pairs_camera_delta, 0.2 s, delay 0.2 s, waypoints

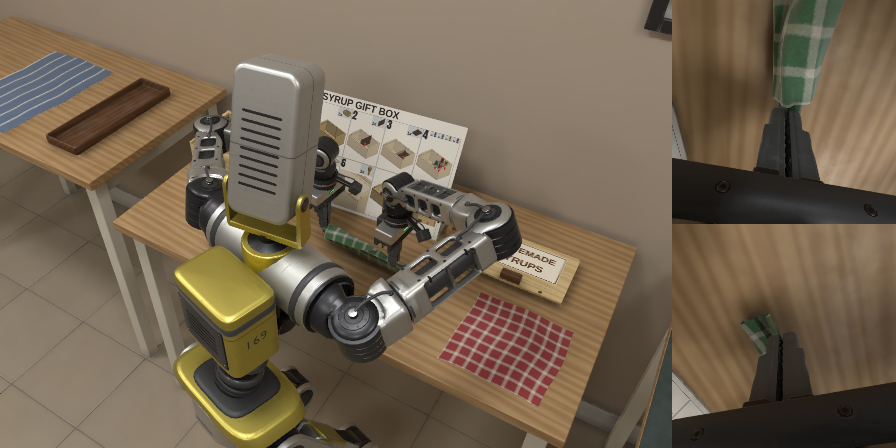R 138 79 1504, 0 74 68, -62 53 -58, 2. L -29 -10 1603, 0 74 67, -61 53 -58, 2. Base. Camera 1150, 0 -74 -67

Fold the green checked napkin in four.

R: position x=-4 y=-21 z=-24 rotation rx=-0.3 ry=-0.3 rz=-0.3 grip=+1 | L: position x=-3 y=-24 z=-25 rotation rx=-0.1 ry=-0.3 rz=+0.0 grip=+3 | base forward=+0 left=+0 turn_left=+0.0
